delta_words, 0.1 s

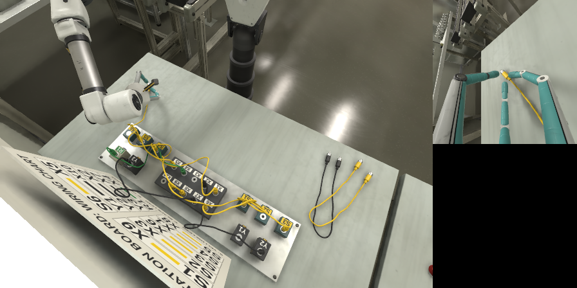R -287 645 587, -9 61 78, 7 79 -61, 22, tips 0 -22 199, 14 8 200, -13 8 199. Base. Camera 688, -2 89 46, 100 2 0

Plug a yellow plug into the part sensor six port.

R down 4 away 1 tipaway 0 open 1t500501500i499500501m500500500 B500500500
